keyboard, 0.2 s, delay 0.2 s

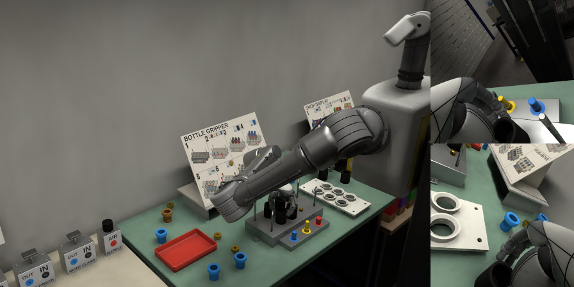R 518 967 1766, 0 100 0, -100 0 -9, 56, tips 13 14 134, 26 86 136, 7 87 136, -11 44 71. L 250 912 1338, 0 100 0, -99 0 17, 36, tips 14 -23 134, 26 -75 136, 7 -74 135, -11 -46 60. Base. Camera 1016, 0 42 91, 100 1 0

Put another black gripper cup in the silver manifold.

L> f2 x15
